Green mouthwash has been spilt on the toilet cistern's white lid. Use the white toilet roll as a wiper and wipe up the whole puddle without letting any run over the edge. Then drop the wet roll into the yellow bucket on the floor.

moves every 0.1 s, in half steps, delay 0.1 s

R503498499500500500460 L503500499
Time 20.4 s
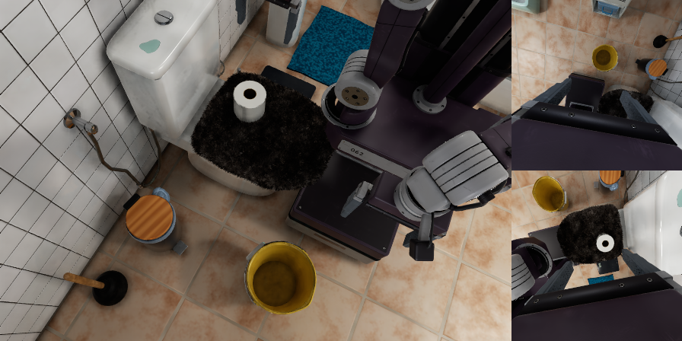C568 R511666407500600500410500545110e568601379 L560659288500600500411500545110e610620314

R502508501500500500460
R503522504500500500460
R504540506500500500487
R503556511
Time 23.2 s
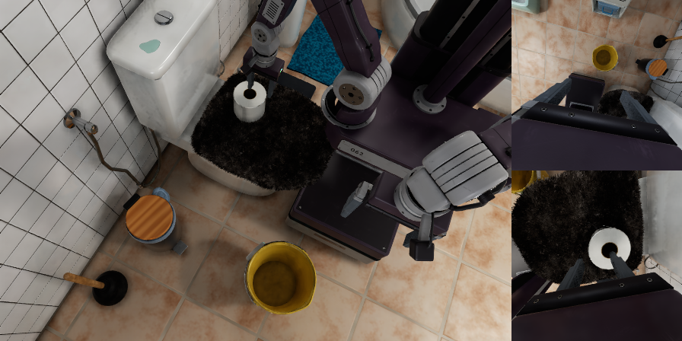C568 R514744419500600500410500545058e533617406 L560659288500600500411500545110e610620314

hold
R501508498
R502518496
R501528494
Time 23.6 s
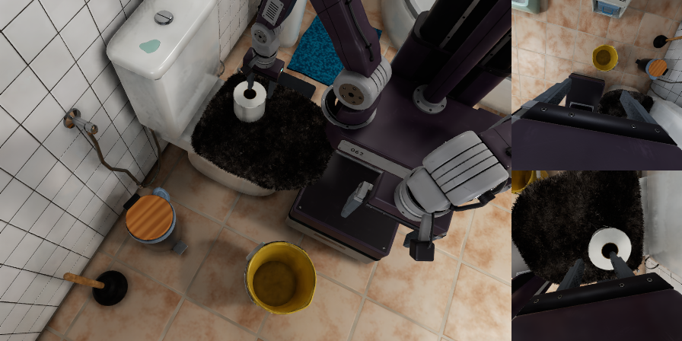C568 R514747419500600500410500545058e531618406 L560659288500600500411500545110e610620314

R503532495
R501534498
R500534500
R500532500
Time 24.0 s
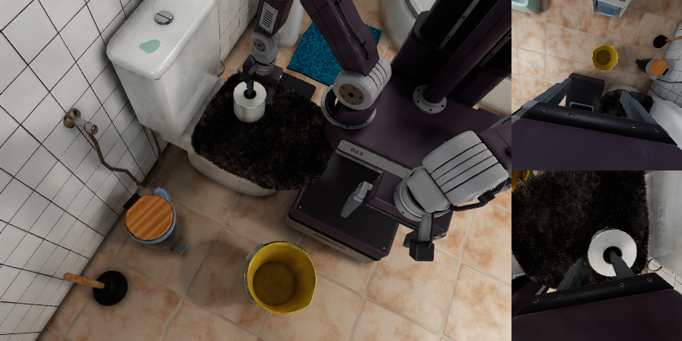C568 R514754418501600500410501545058e526624410 L560659288500600500411500545110e610620314

R501530498
R503528499
R502528501
R500526500
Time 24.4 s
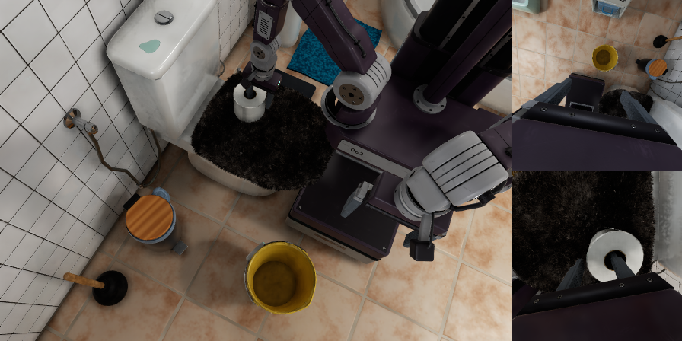C568 R514761418500600500410501544058e522630413 L560659288500600500411500545110e610620314

R501524498
R501520498
R500516500
R500508500
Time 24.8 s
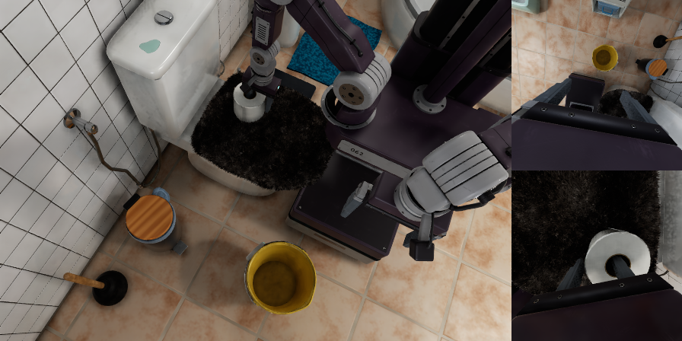C568 R514766418500600499410501545058e520634414 L560659288500600500411500545110e610620314

hold
hold
R503498499502500501493
hold
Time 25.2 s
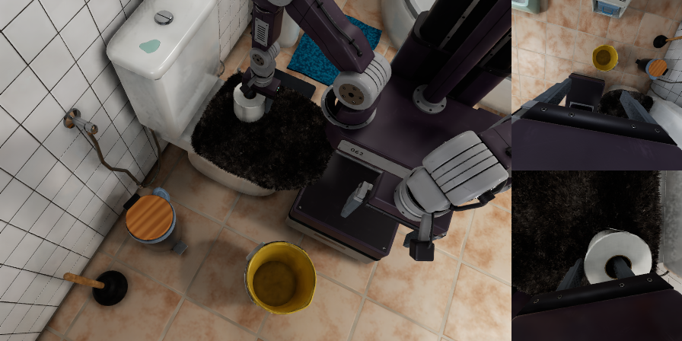C568 R514766418500600500410500545058e520635414 L560659288500600500411500545110e610620314

R500498500500500500500
R500498500500500500493
hold
R501500498500500500493
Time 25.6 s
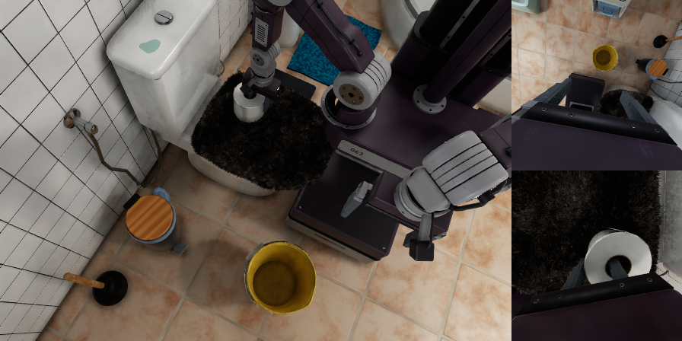C568 R514766418500600500410500545044e520635414 L560659288500600500411500545110e610620314

hold
R503498499500500500493
hold
R500498500
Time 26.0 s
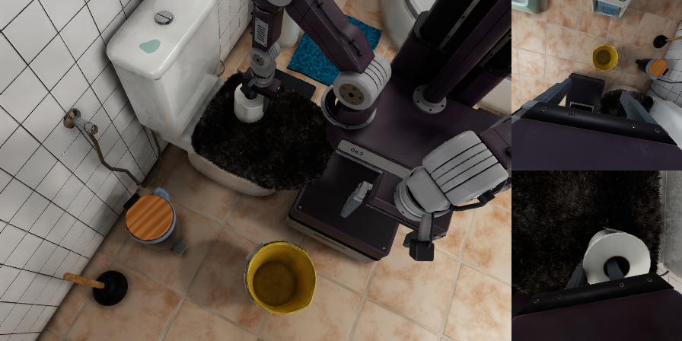C568 R515766418500600500410500545034e520635414 L560659288500600500411500545110e610620314

hold
R500498500500500500493
hold
hold
